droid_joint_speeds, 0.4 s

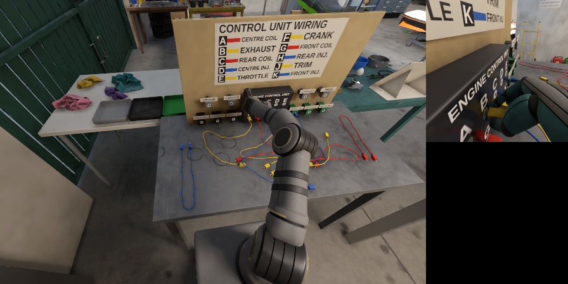R joints 30 60 37 64 81 -48 -28, 710 -204 140, 71 -2 -71, -3 -100 0, 0, tips 5 32 102, 15 52 106, 6 37 53. Torso joints 586. Base. Head -8 49. Camera 14 146 706, 65 -9 -75, -14 -99 0

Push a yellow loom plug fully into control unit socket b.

[0.02, -0.05, -0.01, 0.10, -0.02, 0.00, 0.07, 1.00, 0.003, -0.002, 0.000, 0.000, 0.000, 0.000, 0.000, 0.000, 0.000, 0.000, 0.000, 0.000, 0.000, 0.00, 0.00]
